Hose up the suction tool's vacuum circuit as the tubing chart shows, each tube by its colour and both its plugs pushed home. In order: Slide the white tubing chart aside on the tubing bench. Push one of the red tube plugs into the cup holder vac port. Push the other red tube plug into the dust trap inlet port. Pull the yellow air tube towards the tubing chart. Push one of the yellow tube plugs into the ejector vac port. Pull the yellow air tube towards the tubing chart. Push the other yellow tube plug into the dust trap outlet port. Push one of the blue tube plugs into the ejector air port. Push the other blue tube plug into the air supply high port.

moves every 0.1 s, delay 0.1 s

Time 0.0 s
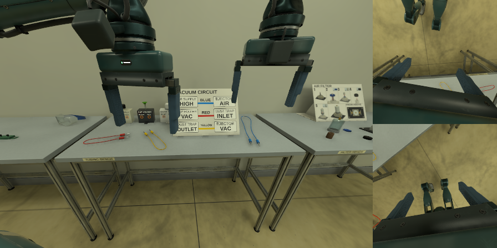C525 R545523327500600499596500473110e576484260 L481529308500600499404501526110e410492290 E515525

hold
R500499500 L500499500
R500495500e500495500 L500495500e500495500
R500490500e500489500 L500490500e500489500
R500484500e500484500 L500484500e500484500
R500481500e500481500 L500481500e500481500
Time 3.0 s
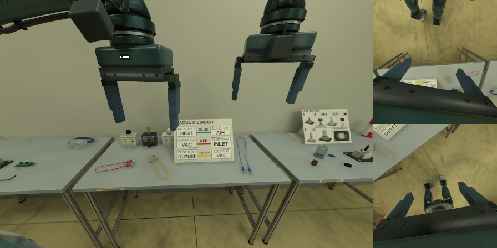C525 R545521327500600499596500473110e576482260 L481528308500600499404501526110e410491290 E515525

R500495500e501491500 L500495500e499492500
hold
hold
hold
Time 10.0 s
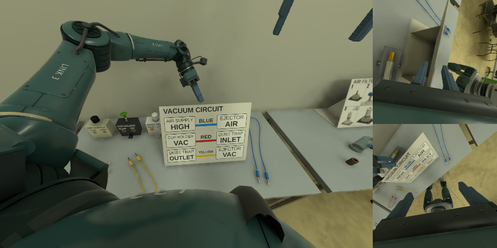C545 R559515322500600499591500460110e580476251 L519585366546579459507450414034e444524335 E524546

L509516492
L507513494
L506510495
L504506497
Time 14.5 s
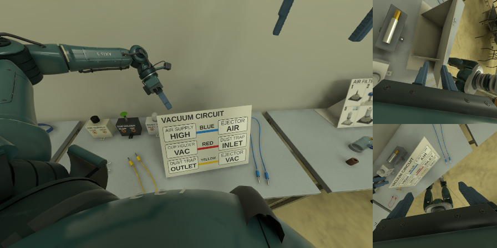C545 R559516322500600499591500460110e580476251 L478588357550580467518453414030e401529318 E524546

L445532493503499501500
L445533488504499501500
L446533483506498502500
L447533480507498502500
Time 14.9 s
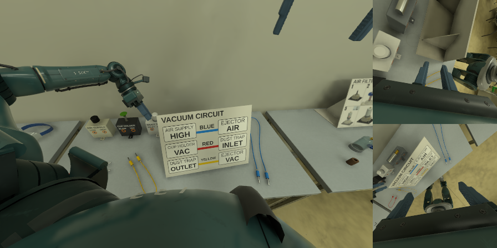C545 R559515322500600499591500460110e580476251 L454601352550583474521459411030e388536305 E524546

L448531477507498502500
L449530475508497502500
L448529474509497502500
L448529473509497503500
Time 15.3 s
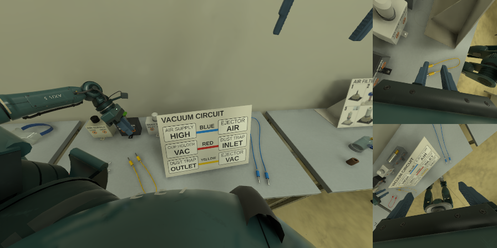C545 R559515322500600499591500460110e580476251 L432613342548586486525471408030e377545283 E524546

L449528473510497503500
L448528473510497503500
L448528474511497504500e497510447
L449529475511496504500e501511452
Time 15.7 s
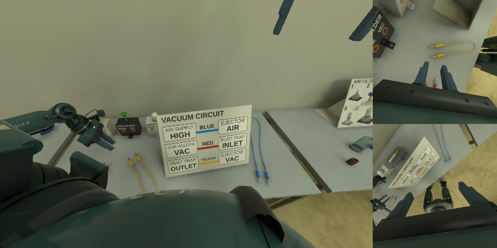C545 R559515322500600499591500460110e580476251 L410625331544590501530486406030e373550261 E524546

L454532477510497503500e503510462
L461534481508497503500e504511474
L475531488505498502500e504512485
L489523495503499501500
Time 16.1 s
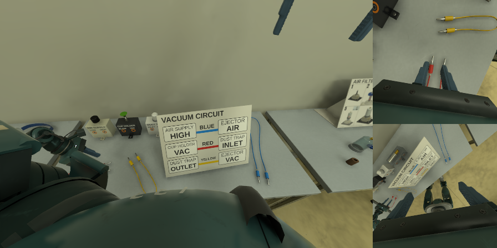C545 R559515322500600499591500460110e580476252 L394638323541590514535499406030e375554249 E524546

L496513499501500501500
L499504500
hold
hold
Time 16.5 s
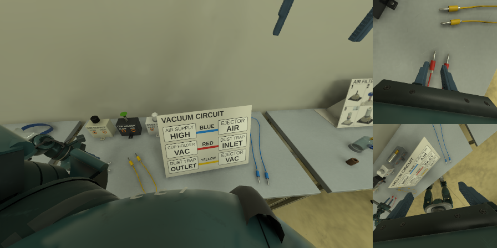C545 R559516322500600499591500460110e580476251 L393641323540591514535500406030e375556249 E524546

L500507502500498500500
L500514503500497500500
L501518503500497500500
L500518501
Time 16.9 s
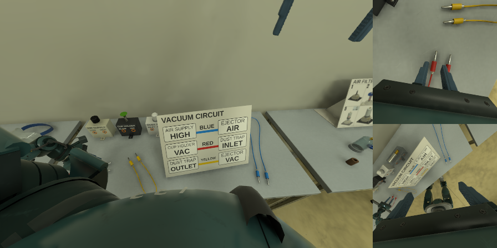C545 R559515322500600499591500460110e580476251 L393646324539591516538500407030e375557251 E524546

L500516500
L500512500
L500506501
L500503500
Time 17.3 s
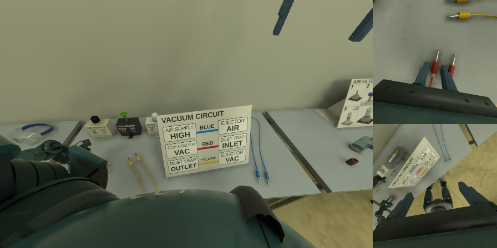C545 R559515322500600499591500460110e580476252 L393651324539591516538500408029e375559253 E524546

hold
L500503500500499500471
hold
hold
hold
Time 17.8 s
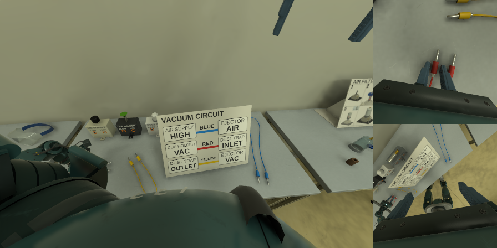C545 R559516322500600499591500460110e580476252 L393651324539590517539500408020e375559253 E524546

hold
hold
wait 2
L500494500
L500483500e499493493
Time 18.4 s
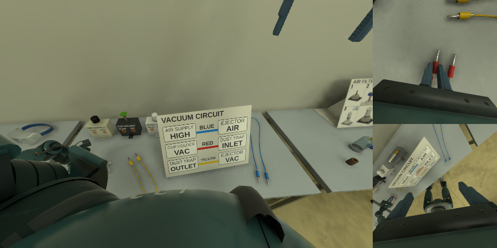C545 R559516322500600499591500460110e580476251 L393650324539591517539500408013e375559252 E524546

L501468502499498500500e498487490
L504458505499493500500e498484487
L510462511497483499500e498485492
L516473518496474498500e498488500
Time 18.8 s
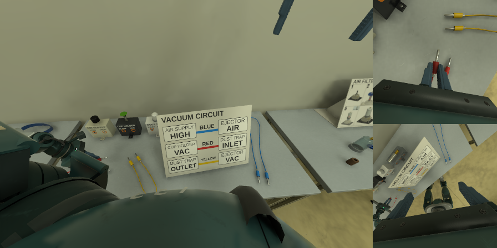C545 R559515322500600499591500460110e580476252 L395635326537591519549498413013e375552248 E524546

L520484526496466496500e496482513
L521490529496461496500e494468526
L521495527496462495500e495465536
L521498524497466495500e497477533
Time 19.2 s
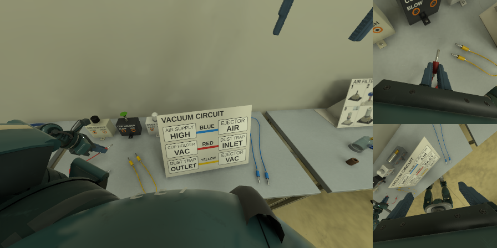C545 R559515322500600499591500460110e580476251 L404631337530590531585490448013e373542257 E524546

L520500523498468495500
L519502524499469495500
L521507526499470495500
L522512528500472496500
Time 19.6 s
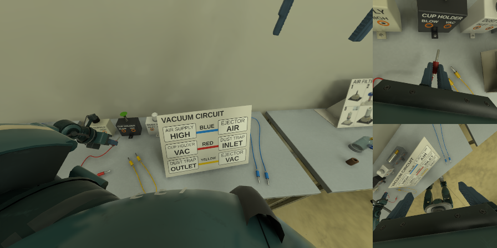C545 R559515322500600499591500460110e580476252 L413632347521589540598482489013e373540270 E524546

L519514524500480497500
L512513517501489498500
L506509509
L502504503500499500500
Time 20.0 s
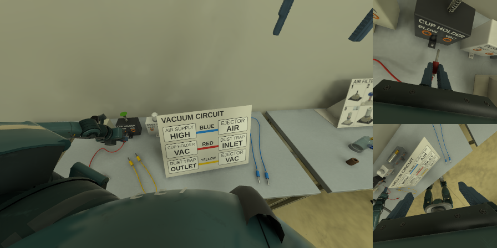C545 R559515322500600499591500460110e580476251 L419637354516588544597479507013e376543281 E524546

hold
hold
L506502504
L512505509
